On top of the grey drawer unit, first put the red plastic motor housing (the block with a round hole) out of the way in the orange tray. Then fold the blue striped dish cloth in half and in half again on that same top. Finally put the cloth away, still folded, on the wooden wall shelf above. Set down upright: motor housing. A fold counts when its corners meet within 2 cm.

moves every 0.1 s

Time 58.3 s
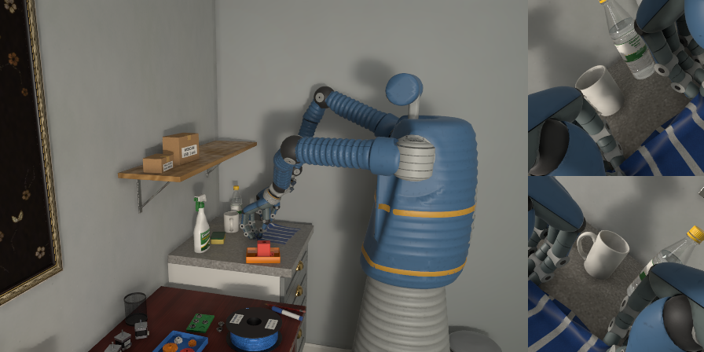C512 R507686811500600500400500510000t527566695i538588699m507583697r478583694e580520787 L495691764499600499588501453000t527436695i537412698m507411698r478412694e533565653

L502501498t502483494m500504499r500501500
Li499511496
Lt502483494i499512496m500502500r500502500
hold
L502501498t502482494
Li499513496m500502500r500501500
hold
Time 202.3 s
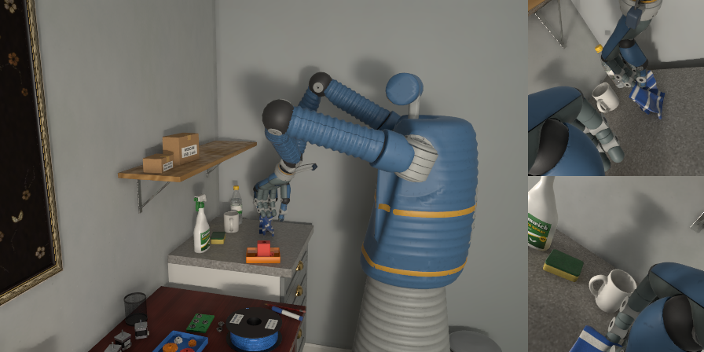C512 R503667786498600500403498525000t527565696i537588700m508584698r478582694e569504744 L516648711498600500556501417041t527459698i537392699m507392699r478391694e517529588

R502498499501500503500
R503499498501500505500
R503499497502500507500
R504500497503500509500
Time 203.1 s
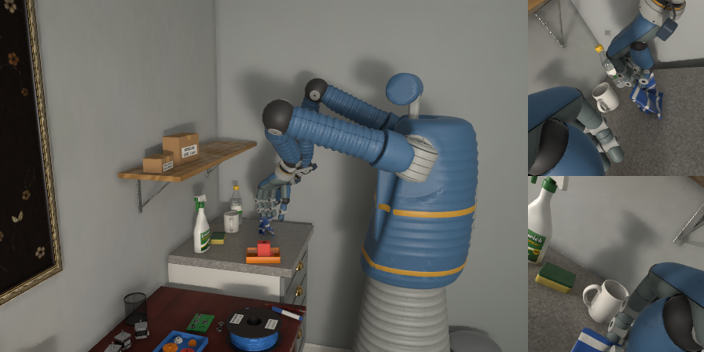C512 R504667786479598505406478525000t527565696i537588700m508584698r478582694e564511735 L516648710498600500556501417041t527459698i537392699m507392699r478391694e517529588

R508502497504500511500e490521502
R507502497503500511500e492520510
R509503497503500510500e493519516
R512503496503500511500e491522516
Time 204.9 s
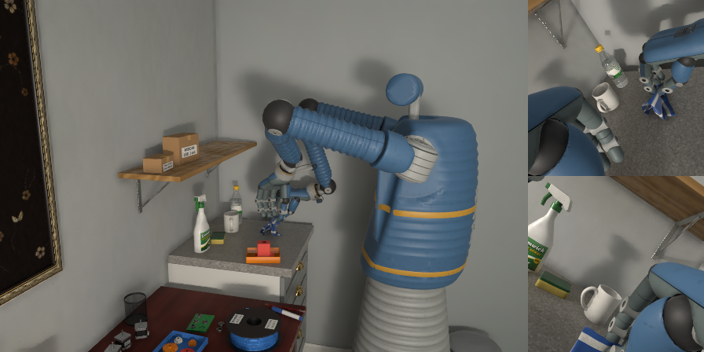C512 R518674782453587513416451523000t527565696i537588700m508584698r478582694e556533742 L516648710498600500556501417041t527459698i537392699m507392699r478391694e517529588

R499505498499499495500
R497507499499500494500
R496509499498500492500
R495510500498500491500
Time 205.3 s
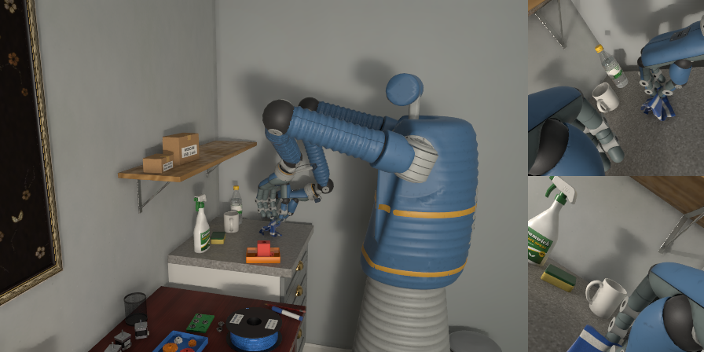C512 R517677782459591511412457523000t527565696i537588700m508584698r478582694e556532741 L516648710498600500556501417041t527459698i537392699m507392699r478391694e517529588

R494509500498500491500
R494508501498500490500
R493506501498500490500
R492505502498500490500
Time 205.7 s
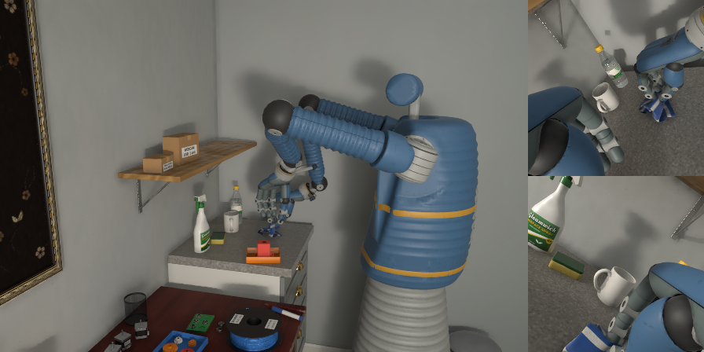C512 R515681783470595508408469524000t527565696i537588700m508584698r478582694e557528741 L516648711498600500556501417041t527459698i537392699m507392699r478391694e517529588

R492504502498500491500
R492504502498500491500
R491504502498500491500
R490503503498501491500
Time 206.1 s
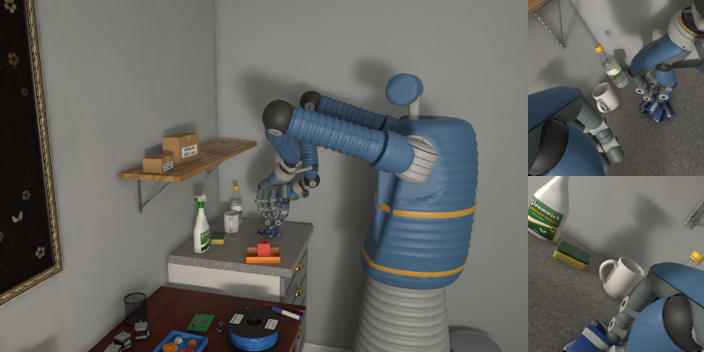C512 R513684784481598505405481524000t527565696i537588700m508584698r478582694e559524741 L516648711498600500556501417041t527459698i537392699m507392699r478391694e517529588

R490504502498501491500
R489504502498500491500
R489503501499500492500
R489503502499500493500
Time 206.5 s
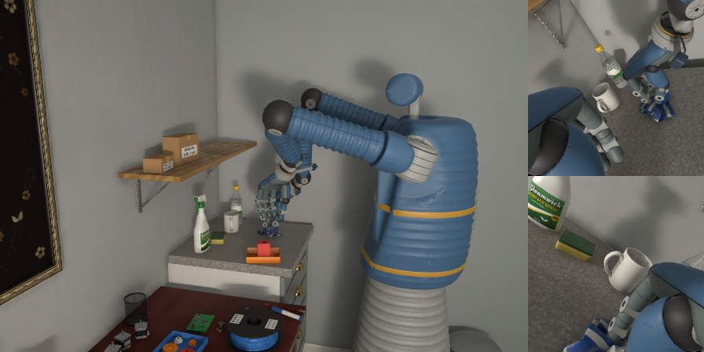C512 R509687784493600501403493525000t527565696i537588700m508584698r478582694e560521744 L516648711498600500556501417041t527459698i537392699m507392699r478391694e517529588

R492501502499500495500
R494500502500500496500
hold
hold
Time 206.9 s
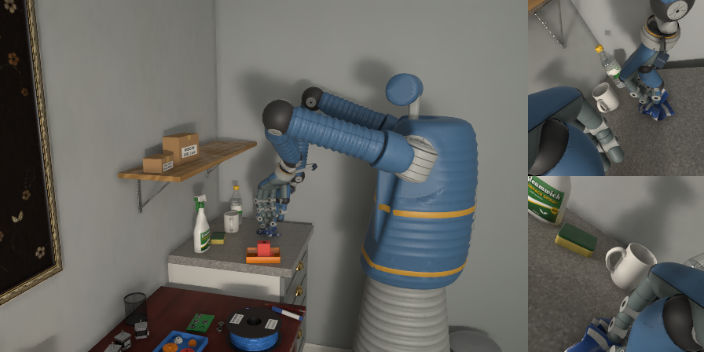C512 R507688785499600501403499525000t527565696i537588700m508584698r478582694e561520747 L516648711498600500556501417041t527459698i537392699m507392699r478391694e517529587

R501498498500500501500
hold
hold
R500496498
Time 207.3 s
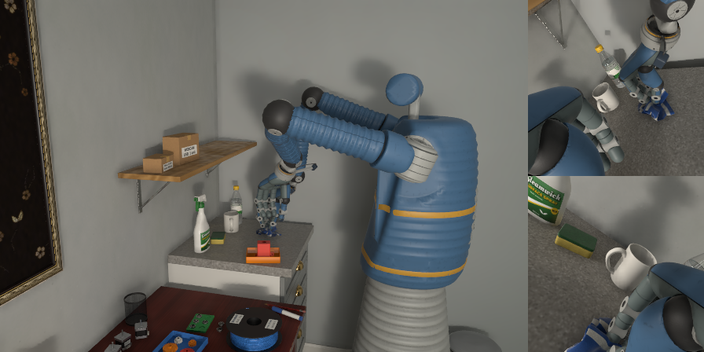C512 R507688785499600500403499525000t527565696i537588700m508584698r478582694e561520747 L516648710498600500556501417041t527459698i537392699m507392699r478391694e517529587

R500493498
R499488498
R498485498e502494500
R497483498
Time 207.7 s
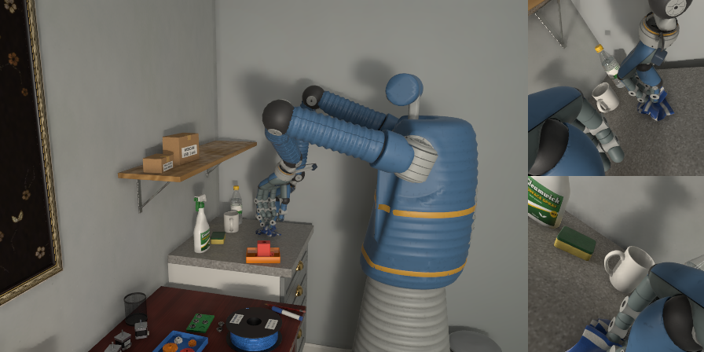C512 R507685785499600501403498525000t527565696i537588700m508584698r478582694e562518746 L516648711498600500556501417041t527459698i537392699m507392699r478391694e517529588

R495483499
R493485500
R491486501
R489487502
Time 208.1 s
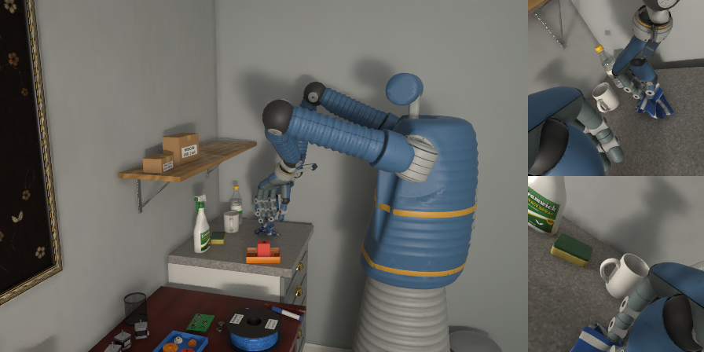C512 R504680785499600500403499525000t527565696i537588700m508584698r478582694e564514746 L516648710498600500556501417041t527459698i537392699m507392699r478391694e517529588

R487488503
R486490504
R486491504
R488493502
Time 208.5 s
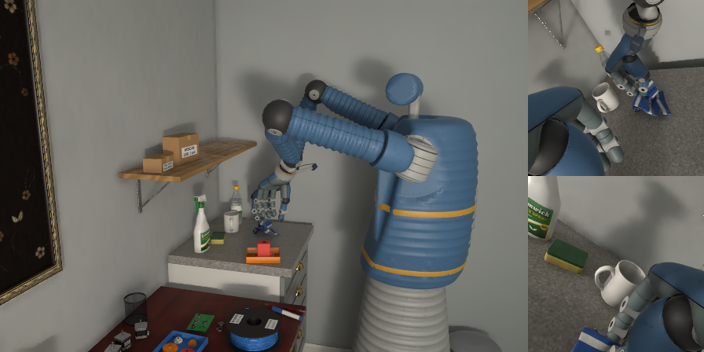C512 R499677787499600500403499525000t527565696i537588700m508584698r478582694e565512749 L516648711498600500556501417041t527459698i537392699m507392699r478391694e517529588

R492495501
hold
R499497499500500501500
hold
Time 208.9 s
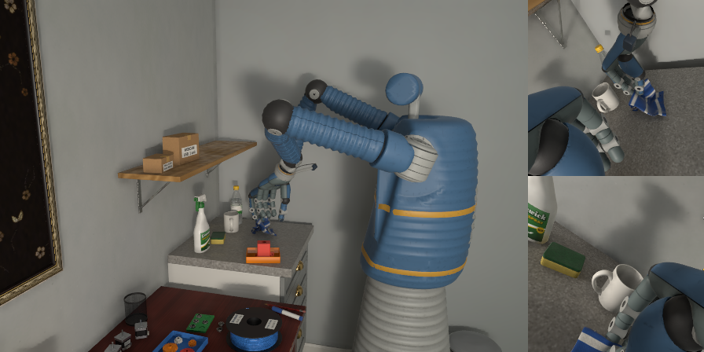C512 R497677788499600500403499525000t527565696i537588700m508584698r478582694e566512750 L516648710498600500556501417041t527459698i537392699m507392699r478391694e517529587

hold
hold
R500500498500499500500
R500501497500496500500
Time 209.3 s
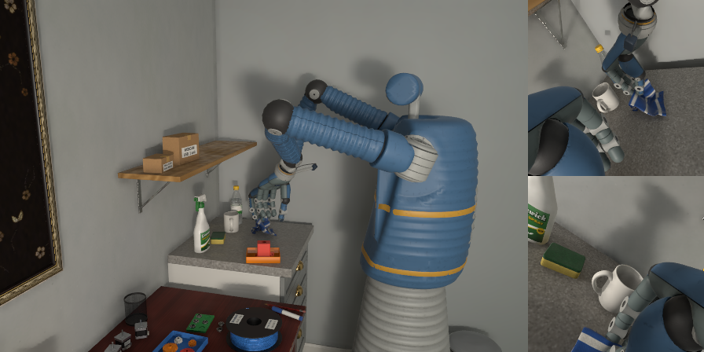C512 R497677787499600500403499524000t527565696i537588700m508584698r478582694e566512750 L516648710498600500556501417041t527459698i537392699m507392699r478391694e517529588

R499502496500493500500
R500503494500490500500
R499504493500488501500
R499505491500487501500
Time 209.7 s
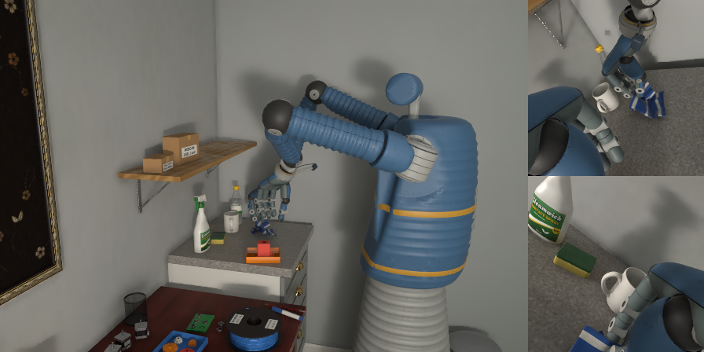C512 R496678786499600500401499513000t527565696i537588700m508584698r478582694e567513755 L516648711498600500556501417041t527459698i537392699m507392699r478391694e517529587

R498505490500486501500
R498505489500485500500
R498505489500485500500
R498505489500485500500
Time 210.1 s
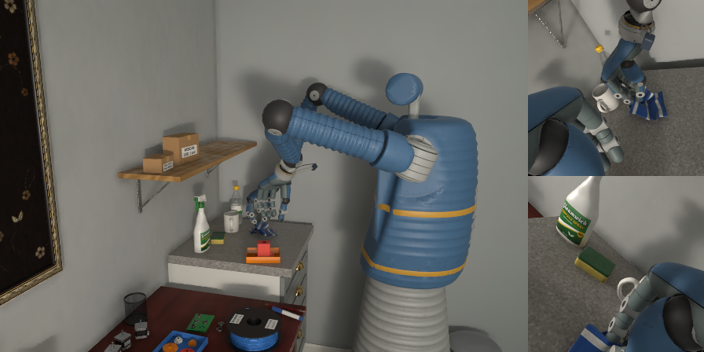C512 R495681783499600501400499495000t527565696i537588700m508584698r478582694e568515763 L516648710498600500556501417041t527459698i537392699m507392699r478391694e517529587

R499506489500485500500e505516529
R498506487499485501500e505517528
R499506487499485501500
R500505487499485501500
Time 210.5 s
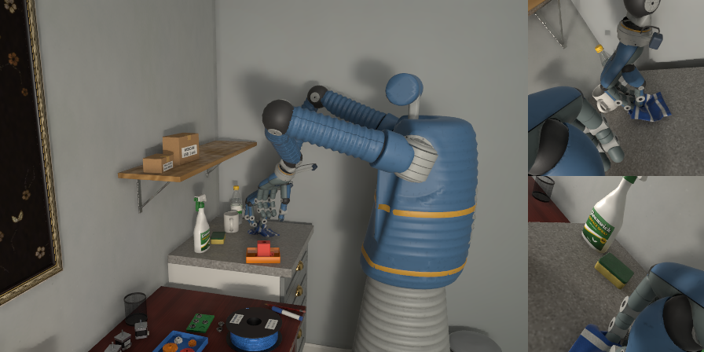C512 R494684779499600501403499477000t527565696i537588700m508584698r478582694e570519771 L516648711498600500556501417041t527459698i537392699m507392699r478391694e517529587

R500505487499485500500
R500505485499485500500
R499504483499486500500
R498504481500486500500
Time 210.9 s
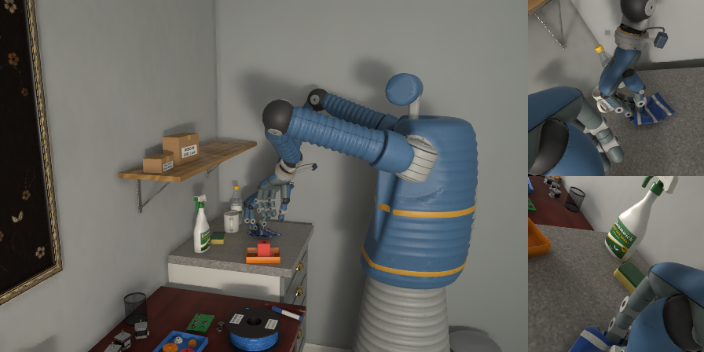C512 R494686774499600500409499460000t527565696i537588700m508584698r478582694e571522775 L516648711498600500556501417041t527459698i537392699m507392699r478391694e517529587

R495503480500487501500
R492502479500488501500
R492501482500490500500
R493500485500493500500
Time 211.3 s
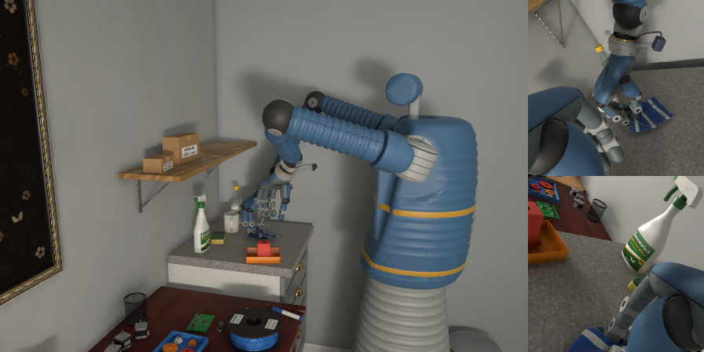C512 R491687768499600500415499447000t527565696i537588700m508584698r478582694e568525772 L516648710498600500556501417041t527459698i537392699m507392699r478391694e517529587

R496500491500496500500
hold
hold
hold
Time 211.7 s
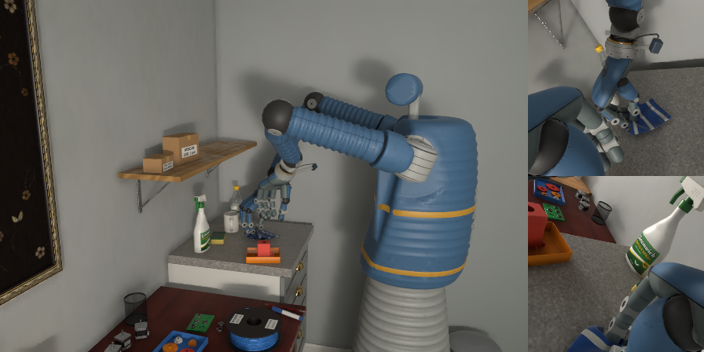C512 R490688767499600500417499445000t527565696i537588700m508584698r478582694e566526770 L516648711498600500556501417041t527459698i537392699m507392699r478391694e517529588

Rm500496498
Rt501508497i499495497m500504500r500508501
Rt500487501i499512500m500514501r500514500
Rt500473502i499518500m500521500r500528500
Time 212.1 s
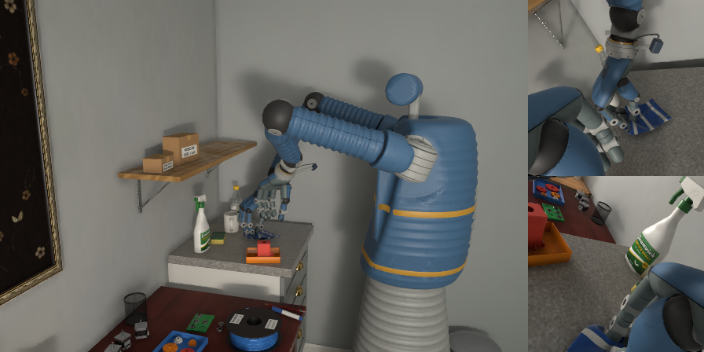C512 R490688767499600500416499445007t527560696i537594699m507593699r478593694e566526770 L516648710498600500556501417041t527459698i537392699m507392699r478391694e517529587

Rt500470503i500518500m500516500r500523500
Rt500483501i500514500m500516501r500515500
hold
hold
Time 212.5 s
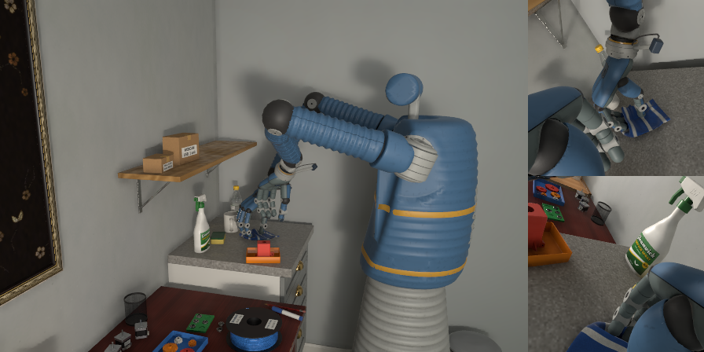C512 R490688767499600500416499445049t527537698i537612699m507612699r478613694e566526770 L516648710498600500556501417041t527459698i537392699m507392699r478391694e517529587

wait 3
R501497498
R501495498
R501493498
R502490498
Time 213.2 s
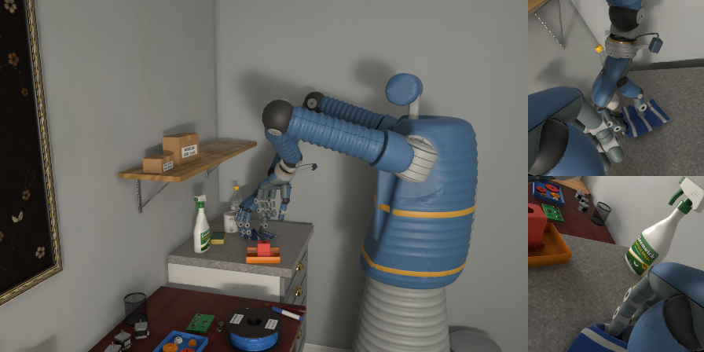C512 R490687766499600500416499445050t527537698i537612699m507613699r478613694e566526770 L516648711498600500556501417041t527459698i537392699m507392699r478391694e517529587

R502486499
R502483499
R502481500
R502480499
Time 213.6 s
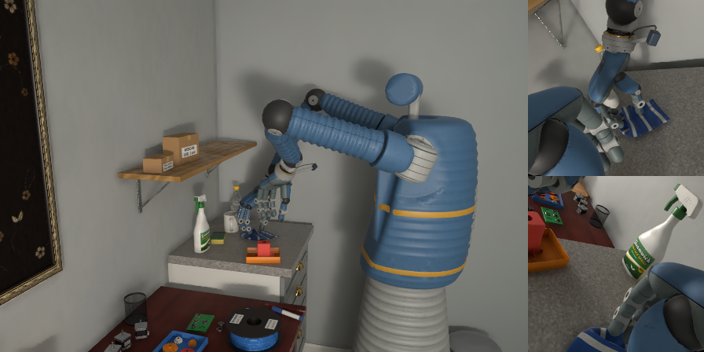C512 R490682766499600500416499445050t527537698i537612699m507613699r478613694e568522769 L516648711498600500556501417041t527459698i537392699m507392699r478391694e517529587

R502481500
R504482500500499500500
R509484502499498500500e502496501
R514486505499497500500
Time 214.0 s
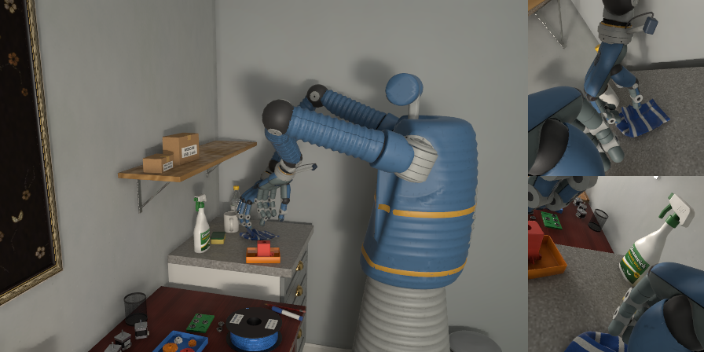C512 R491676767498600500417498444050t527537698i537612699m507613699r478613694e569517768 L516648710498600500556501417041t527459698i537392699m507392699r478391694e517529587

R518489508499497500500
R520492510499497500500
R519497509499496500500
R519501507500496500500
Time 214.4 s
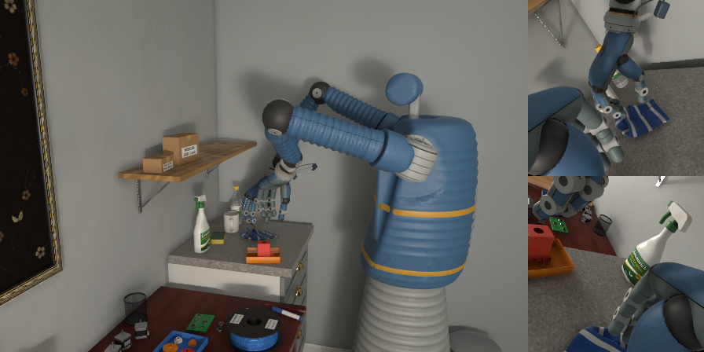C512 R496674770498600498419497442050t527537698i537612699m507613699r478613694e573514772 L516648711498600500556501417041t527459698i537392699m507392699r478391694e517529587

R517504506500496500500
R516505504500497499500
R514505503
R511504502500498499500
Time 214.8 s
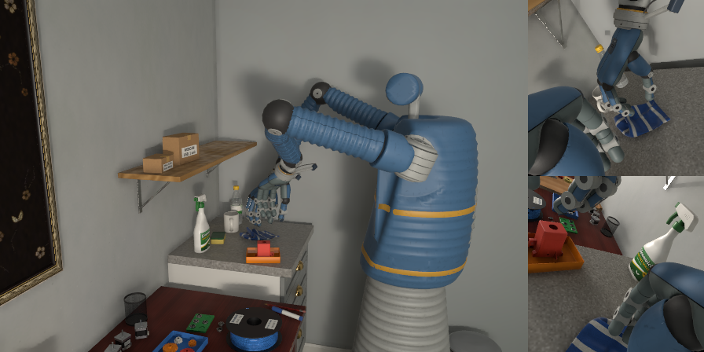C512 R502676772498600498422497438050t527537698i537612699m507613699r478613694e574515775 L516648711498600500556501417041t527459698i537392699m507392699r478391694e517529587

hold
hold
R501499499
hold
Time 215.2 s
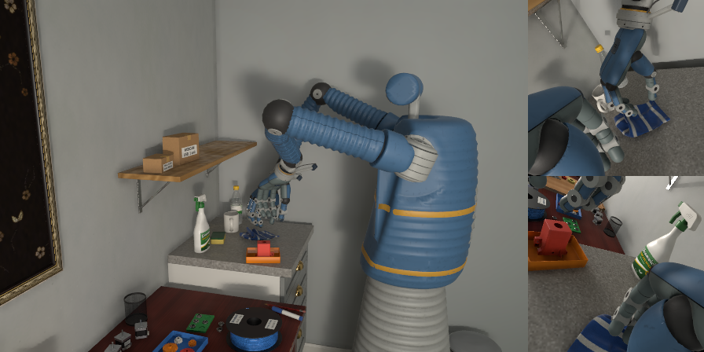C512 R503676773498600498422497437050t527537698i537612699m507613699r478613694e574515775 L516648711498600500556501417041t527459698i537392699m507392699r478391694e517529587

hold
hold
R500500498500501500500t500497500i500503500m500503500r500504500
R498503498
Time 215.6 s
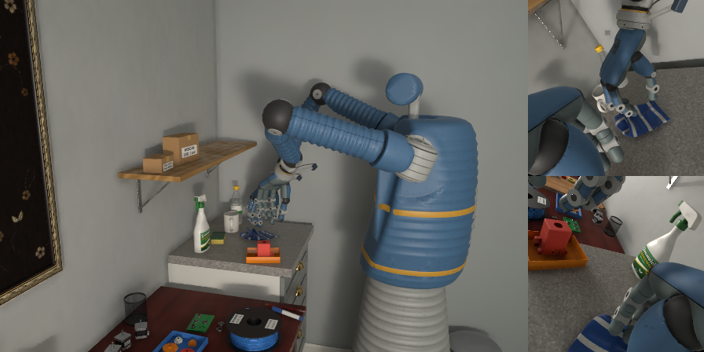C512 R503677773498600498422498437053t527535698i537614699m507615699r478615694e574515775 L516648711498600500556501417041t527459698i537392699m507392699r478391694e517529587

R496508497501502500500
R494511497501503500500
R494514496501504500500
R495516497501504500500e493520504
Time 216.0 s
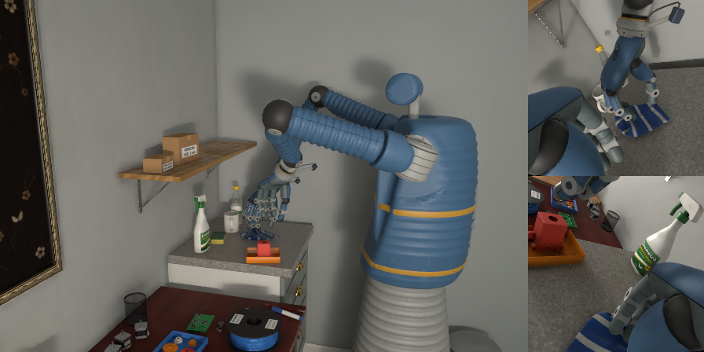C512 R501681772499600499420499440056t526534698i537615699m507616699r478617694e572519775 L516648710498600500556501417041t527459698i537392699m507392699r478391694e517529587

R498517497501503501500e494521506
R500515499e495520507
R501512499e494518504
R502508499e494516502
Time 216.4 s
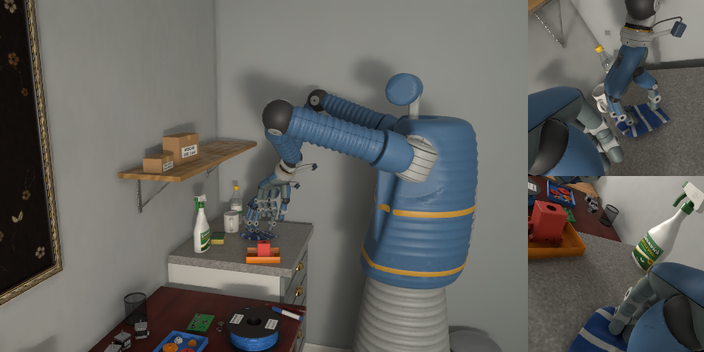C512 R500687772499600499419499442056t526534698i537615699m507616699r478617694e571523777 L516648711498600500556501417041t527459698i537392699m507392699r478391694e517529587

R501504499e495512500
Re495509499
hold
hold
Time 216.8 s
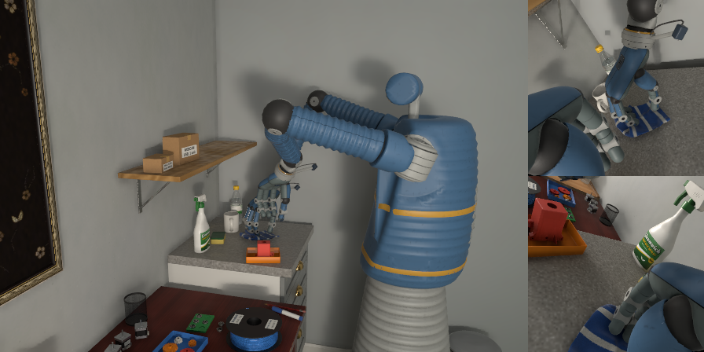C512 R500688772498600499419498442056t526534698i537615699m507616699r478617694e571524778 L516648710498600500556501417041t527459698i537392699m507392699r478391694e517529587

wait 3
R502499498
R502500498
R502502498
R501503499
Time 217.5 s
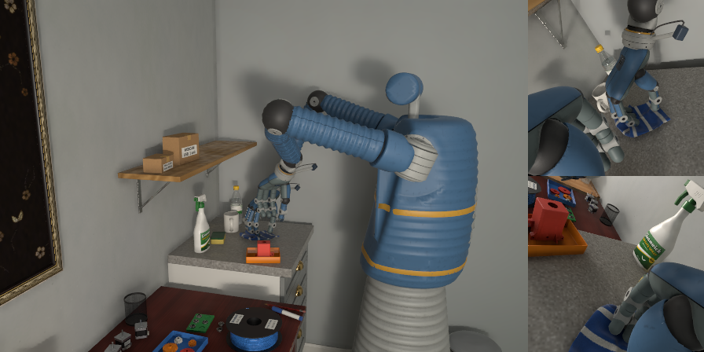C512 R501689772498600499419498442056t526534698i537615699m507616699r478617694e571525778 L516648710498600500556501417041t527459698i537392699m507392699r478391694e517529587

R501503499
R501503499
R501502499
hold
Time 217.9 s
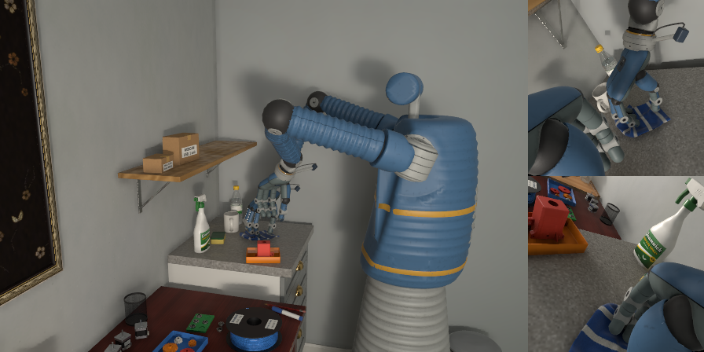C512 R501690772498600499419498442056t527534698i537615699m507616699r478617694e570526778 L516648710498600500556501417041t527459698i537392699m507392699r478391694e517529587

hold
Rt500500501m499501501
hold
Ri501501501
Rt499500500
hold
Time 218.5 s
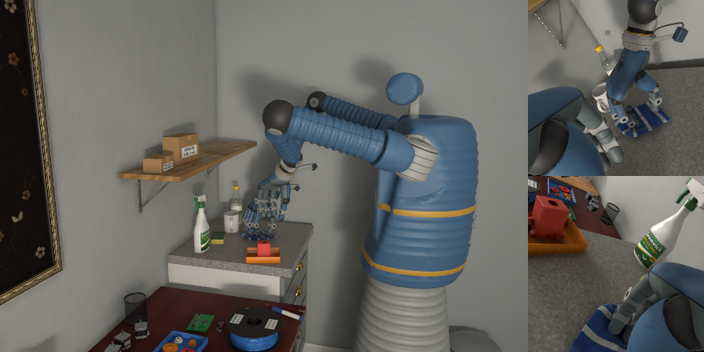C512 R500689772499600500419499442056t527534698i537616700m507616700r478617694e570526777 L516648710498600500556501417041t527459698i537392699m507392699r478391694e517529588

Ri500500499
hold
Rt500509500i500493500m500492500r500491500
Rt500504499i500499500m501499500r500494500
R502501499t501514497i499493499m501496499r500494500
Rt502523495i499488497m500494498r500496500
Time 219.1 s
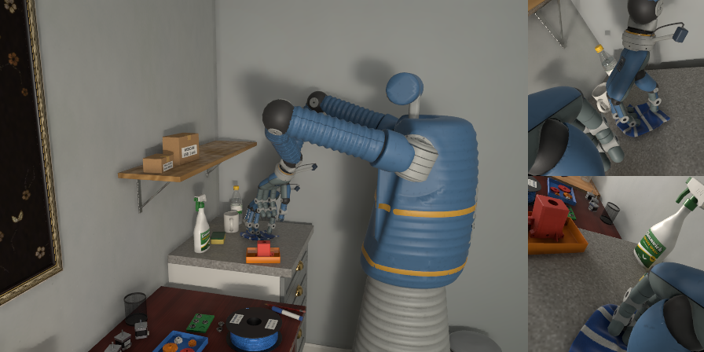C512 R500690772499600500419499442046t527540697i537612699m507612699r478610694e570526777 L516648711498600500556501417041t527459698i537392699m507392699r478391694e517529588

Rt502524494i500486497m500493498
R501500499t501516496m500494499r500497500
R501500499t500509498i500494499m500495500r500496500
Rt500504500m500496500
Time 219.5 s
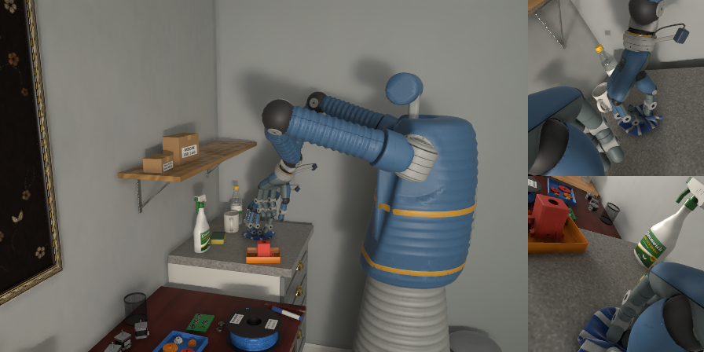C512 R500690772498600499419498442010t529564692i537597696m507603697r478605694e570526778 L516648711498600500556501417041t527459698i537392699m507392699r478391694e517529587

R502501499t500501501m500497500r500496500
Rt499497502i500499501m500498501r500496500
Rt499493503i500501502r500496500
Rt499492503i500503502m500500502r500497500
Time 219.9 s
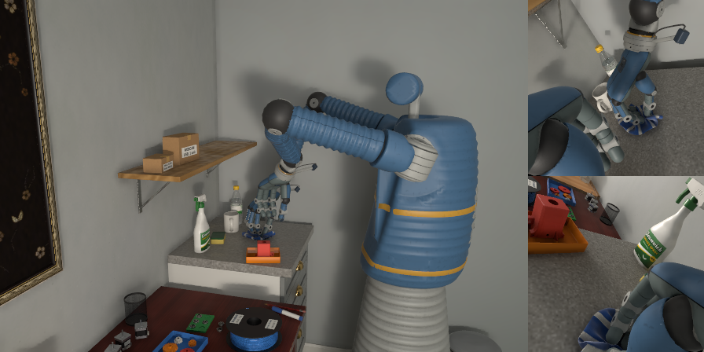C512 R500690772498600499419498442009t528562694i537596697m507600697r478600694e570526778 L516648710498600500556501417041t527459698i537392699m507392699r478391694e517529587

R502501499t499493502r500497500
Rt499494502m500500501r500497500
Rt500494502i500502501
Rt500494502i500503501m500501501
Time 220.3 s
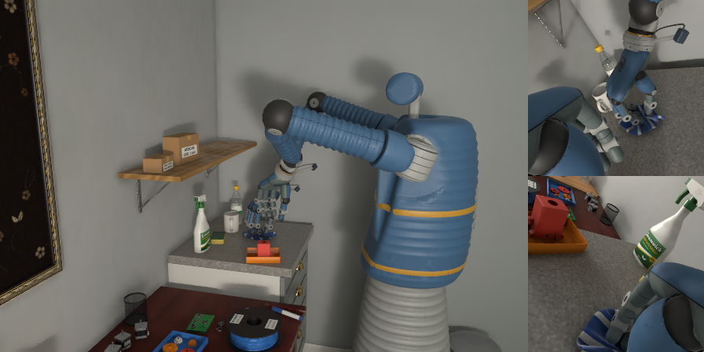C512 R500690772498600499419498442016t527556696i537598699m507599698r478597694e570526778 L516648710498600500556501417041t527459698i537392699m507392699r478391694e517529588

hold
Rr500499500
Rt500495502
Rt500501500i500498500m500499500
R502502499t501510497i500493498m500497499
Rt502519494i500488497m500494498
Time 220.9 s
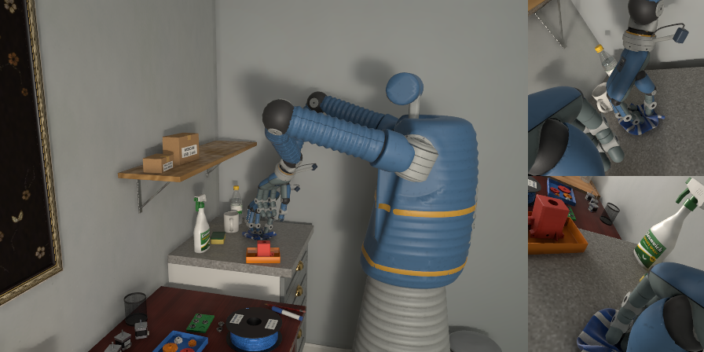C512 R500690772498600499419498442009t527561695i537594698m507597698r478596694e570526778 L516648711498600500556501417041t527459698i537392699m507392699r478391694e517529588

R502501499t502518494i500490497r500499500
Rm500496499
R502500499i500494499m500497500r500498500
R502501499i500493498
Rt501508498m500498500r500498500
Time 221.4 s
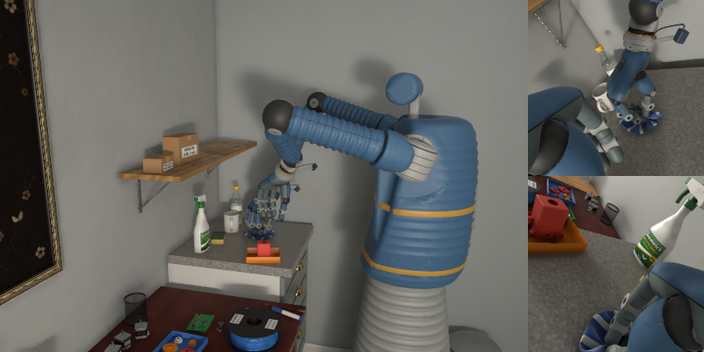C512 R500690772498600499419498442000t528569693i537591697m507591697r478593694e570526778 L516648710498600500556501417041t527459698i537392699m507392699r478391694e517529587

R502502499t501509498i499492498m500498500r500498500
Rm500498500
Rt501510497i500491498m500497500r500498500
Rt502511496i500490497r500498500
R502502499t502512496m500497499r500497500
Ri499490497m500497499
hold
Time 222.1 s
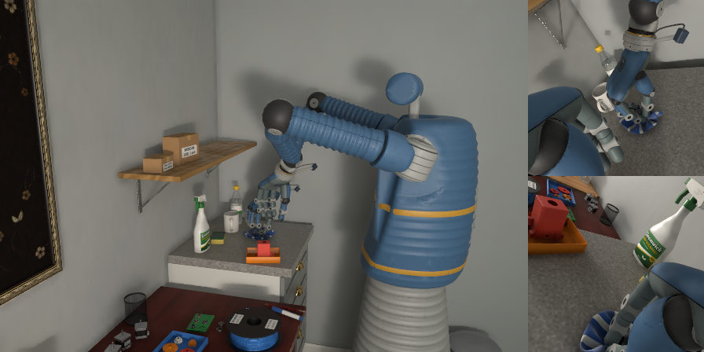C512 R500690772498600499419498442000t527569694i537590698m507588697r478589694e570526778 L516648710498600500556501417041t527459698i537392699m507392699r478391694e517529588

Rt502513496i500489497r500499500
Rt502513495m500498500r500499500
Rt502514495
Ri499489496m500497500r500498500
R501498498500500500500t502514495i499489496
R502498499t502515495i499488496
R502499499r500499500
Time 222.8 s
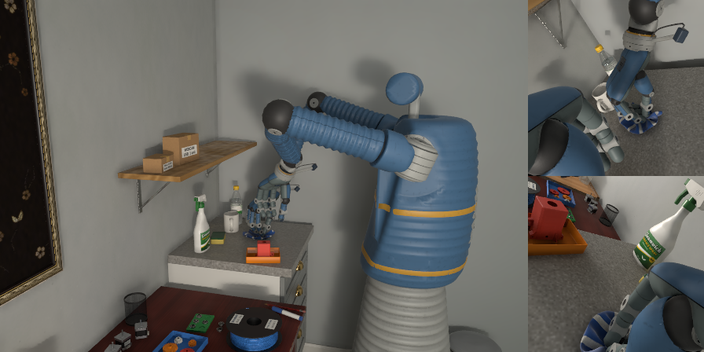C512 R500690772498600499419497442000t527570695i537589699m507586698r478587694e570526778 L516648711498600500556501417041t527459698i537392699m507392699r478391694e517529588

R502497499501500499500m501497499r500499500
R502494499t502515494i499487495m501496498r500498500
R502490499
R502486499t502516494
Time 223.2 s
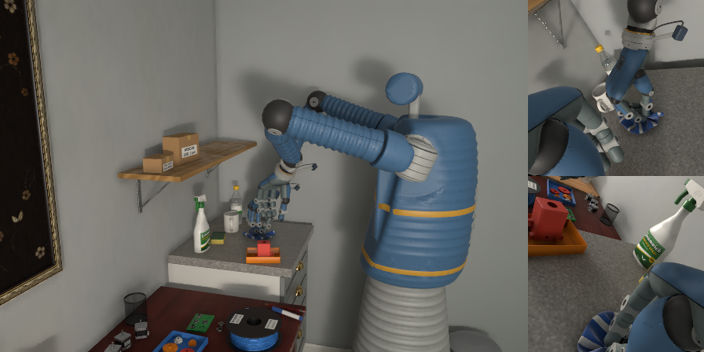C512 R500688772499600499419498442000t527570695i537589699m507586698r478585694e570525777 L516648710498600500556501417041t527459698i537392699m507392699r478391694e517529587

R502484498
R502482498
R501483498
R500484498
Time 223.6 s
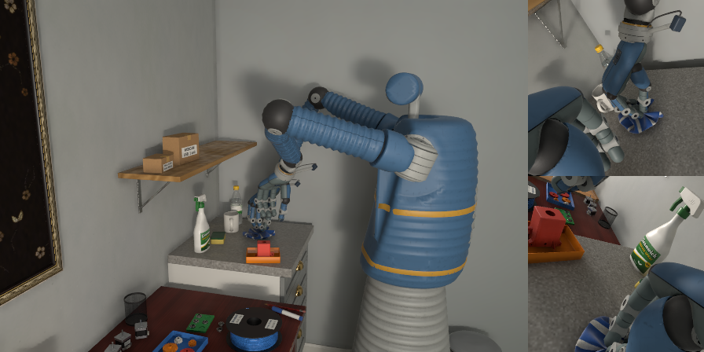C512 R501683772498600499419498442000t527570695i537589699m507587698r478585694e572520776 L516648710498600500556501417041t527459698i537392699m507392699r478391694e517529587

R500489498
hold
R501496499
hold
hold
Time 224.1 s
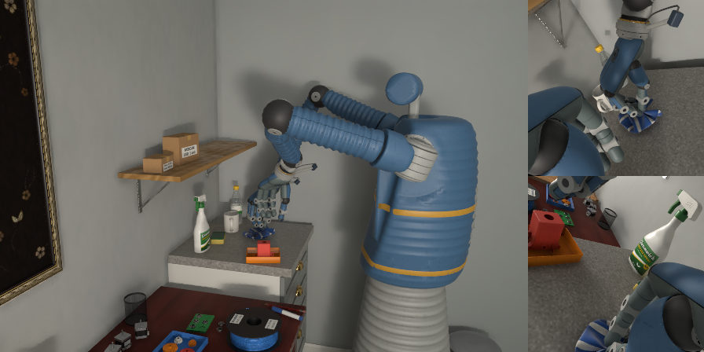C512 R500681772499600499419499442000t527570695i537589699m507587698r478585694e572518775 L516648711498600500556501417041t527459698i537392699m507392699r478391694e517529587

hold
hold
hold
hold
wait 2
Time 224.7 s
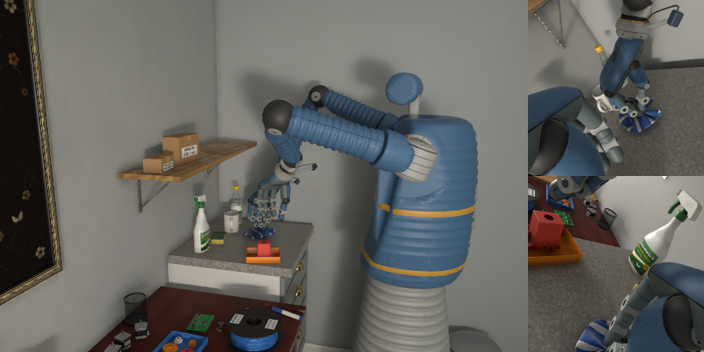C512 R500681772499600499419499442000t527570695i537589699m507587698r478585694e572518775 L516648710498600500556501417041t527459698i537392699m507392699r478391694e517529587

hold
hold
hold
hold
hold
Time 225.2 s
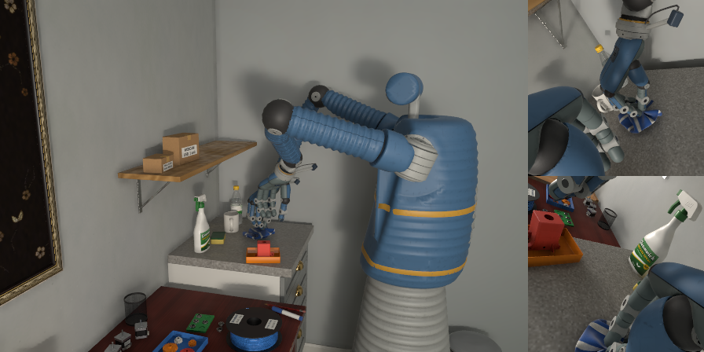C512 R500681772499600499419499442000t527570695i537589699m507587698r478585694e572518775 L516648711498600500556501417041t527459698i537392699m507392699r478391694e517529587

hold
hold
hold
hold
